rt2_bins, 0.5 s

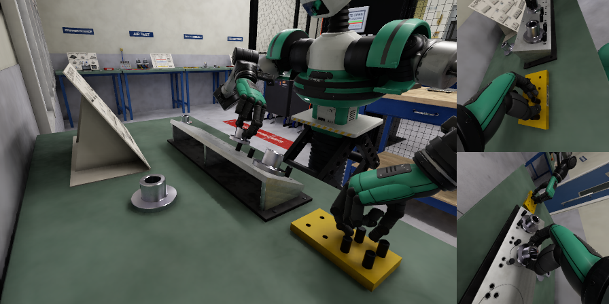R 472 53 114, 41 0 -91, 11 99 5, 27, tips 15 25 124, 24 65 125, 7 68 125, -10 43 56, -22 42 51. L 485 397 40, 1 0 -100, -45 89 -1, 21, tips 15 -29 125, 24 -64 125, 7 -65 125, -10 -40 66, -22 -39 59. Base. Camera 849 532 307, -52 -76 -38, -83 56 1

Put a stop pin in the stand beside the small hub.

0 129 129 127 128 128 128 224 129 128 128 128 128 128 128 128 128 128 128 128 128 128 128 128 128 126 128 128 128 199 128 128 128 128 128 128 128 128 128 128 128 128 128 128 128 128 128 128
